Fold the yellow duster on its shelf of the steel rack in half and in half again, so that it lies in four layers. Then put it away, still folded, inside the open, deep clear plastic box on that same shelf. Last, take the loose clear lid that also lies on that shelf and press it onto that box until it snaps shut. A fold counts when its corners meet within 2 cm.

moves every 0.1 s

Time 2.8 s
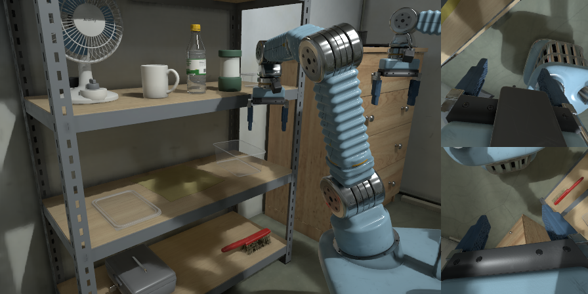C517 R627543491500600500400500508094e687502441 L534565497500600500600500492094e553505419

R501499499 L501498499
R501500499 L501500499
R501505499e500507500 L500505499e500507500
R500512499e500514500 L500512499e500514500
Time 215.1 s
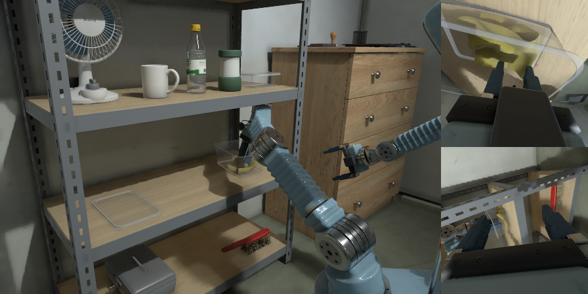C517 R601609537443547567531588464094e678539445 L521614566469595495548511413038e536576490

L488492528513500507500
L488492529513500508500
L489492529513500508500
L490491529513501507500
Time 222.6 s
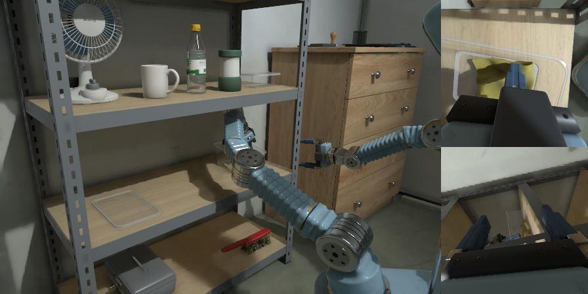C517 R584611584424512564509599492094e671567489 L531615574537590524549503413000e520593487

L501508498
L503505495
L504502493
L505500491499500500500
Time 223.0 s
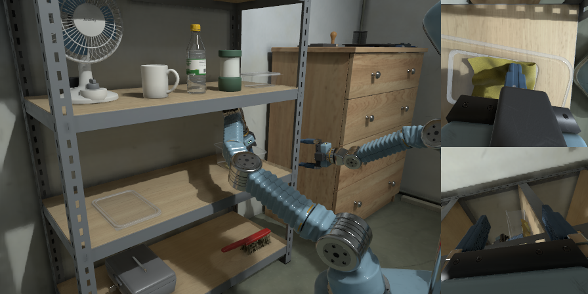C517 R584611584424512564509599492094e671567489 L532618573537590524549503413000e517594485

L505499491
L506498490
L505499490
L505498490499500499500e494504494
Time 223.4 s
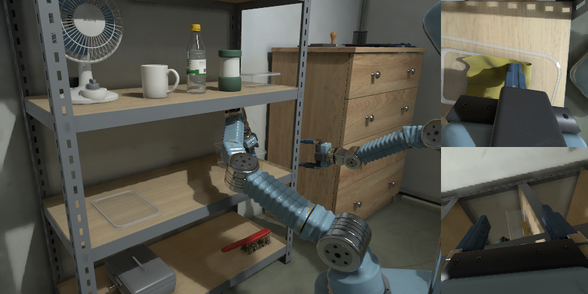C517 R584611584424512564509599492094e671567489 L534618569536590523549502413000e514594481

L504498493
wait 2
L501498499
hold
L501497499
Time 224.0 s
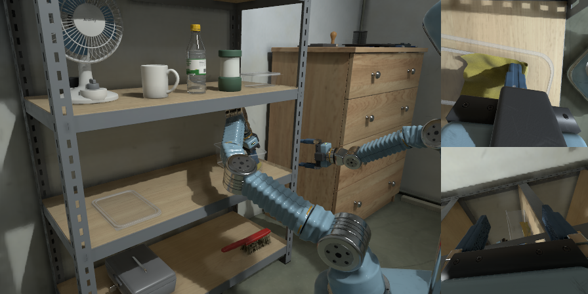C517 R584611584424512564509599492094e671567489 L535618567537590522549501413000e513595480

L500492499502501501500
L499485499503501501500
L495481499506501503500
L493481499507500504500
